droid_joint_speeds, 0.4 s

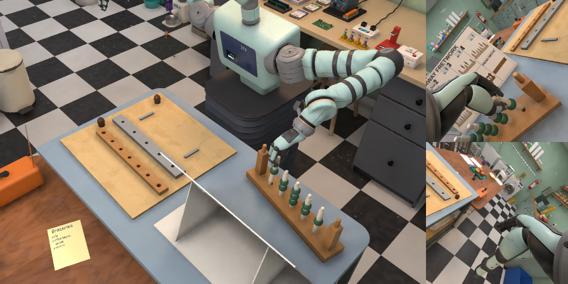R joints 54 139 -19 113 148 -74 40, 411 -375 293, 0 0 -100, 100 0 0, 81, tips 13 -10 103, 18 89 104, 3 90 105. L joints 92 134 -82 124 122 -49 14, 408 453 127, 6 -2 -100, -99 15 -6, 10, tips 13 -28 105, 18 -51 105, 4 -50 105. Torso joints 159. Base. Camera 1132 942 993, -50 -53 -69, -75 66 4

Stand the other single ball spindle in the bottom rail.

[0.00, 0.00, 0.00, 0.00, 0.00, 0.00, 0.00, 0.00, 0.000, 0.000, 0.000, 0.000, 0.000, 0.000, 0.000, 0.000, 0.000, 0.00, 0.02, -0.01, 0.01, 0.01, 0.00, -0.02, 0.89, 0.000, 0.000, 0.000, 0.000, 0.000, 0.000, -0.001, -0.004, -0.001, 0.000, 0.000, 0.000, 0.000]
